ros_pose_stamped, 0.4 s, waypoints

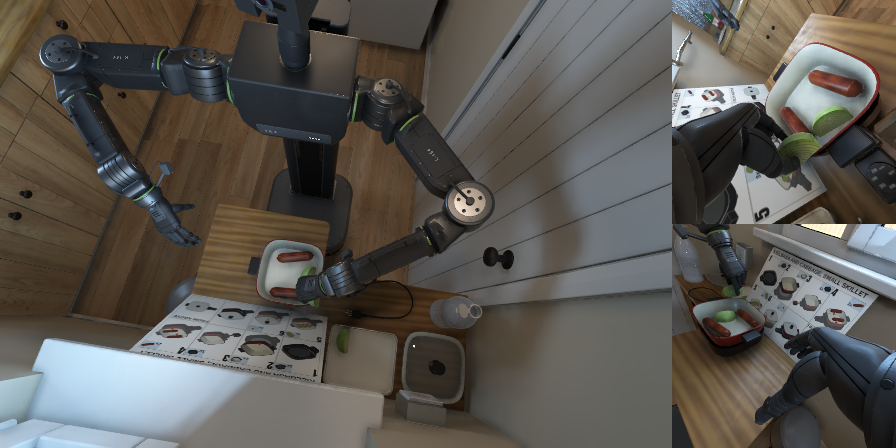R 382 -227 195, -17 38 -91, 91 41 0, 81, tips 13 -10 103, 18 89 104, 3 89 105, -10 90 102, -24 88 86. L 505 110 135, 21 14 -97, -2 99 14, 14, tips 13 -21 104, 13 -58 106, 5 -38 53, -9 -35 47, -18 -35 43. Base. Camera 581 132 1007, -30 1 -95, -15 99 6
right_pose: {position: {x: 0.3822, y: -0.2270, z: 0.1946}, orientation: {x: -0.533, y: -0.819, z: -0.116, w: 0.180}}
right_gripper: {position: 0.0806}
right_thumb: {thumb_x: 0.0126, thumb_y: -0.0105, thumb_z: 0.1033}
right_index: {index_x: 0.0180, index_y: 0.0892, index_z: 0.1040}
right_middle: {middle_x: 0.0034, middle_y: 0.0892, middle_z: 0.1054}
right_ring: {ring_x: -0.0102, ring_y: 0.0904, ring_z: 0.1023}
right_little: {little_x: -0.0237, little_y: 0.0879, little_z: 0.0857}
left_pose: {position: {x: 0.5052, y: 0.1098, z: 0.1350}, orientation: {x: 0.000, y: 0.992, z: 0.072, w: 0.106}}
left_gripper: {position: 0.0144}
left_thumb: {thumb_x: 0.0129, thumb_y: -0.0209, thumb_z: 0.1044}
left_index: {index_x: 0.0127, index_y: -0.0576, index_z: 0.1055}
left_middle: {middle_x: 0.0054, middle_y: -0.0381, middle_z: 0.0529}
left_ring: {ring_x: -0.0089, ring_y: -0.0354, ring_z: 0.0472}
left_little: {little_x: -0.0185, little_y: -0.0354, little_z: 0.0427}
base: {forward: 0.0000, left: 0.0000, turn_left: 0.000}

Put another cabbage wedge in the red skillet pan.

right_pose: {position: {x: 0.3827, y: -0.2272, z: 0.1944}, orientation: {x: -0.536, y: -0.816, z: -0.118, w: 0.183}}
right_thumb: {thumb_x: 0.0127, thumb_y: -0.0105, thumb_z: 0.1033}
right_middle: {middle_x: 0.0034, middle_y: 0.0893, middle_z: 0.1054}
right_little: {little_x: -0.0231, little_y: 0.0873, little_z: 0.0856}
left_pose: {position: {x: 0.4550, y: 0.0341, z: 0.1082}, orientation: {x: -0.007, y: 0.992, z: 0.069, w: 0.105}}
left_gripper: {position: 0.0000}
left_thumb: {thumb_x: 0.0136, thumb_y: -0.0307, thumb_z: 0.1020}
left_index: {index_x: 0.0139, index_y: -0.0481, index_z: 0.1029}
left_middle: {middle_x: 0.0055, middle_y: -0.0373, middle_z: 0.0529}
left_ring: {ring_x: -0.0091, ring_y: -0.0356, ring_z: 0.0471}
left_little: {little_x: -0.0181, little_y: -0.0354, little_z: 0.0425}
base: {forward: 0.0000, left: 0.0001, turn_left: 0.001}
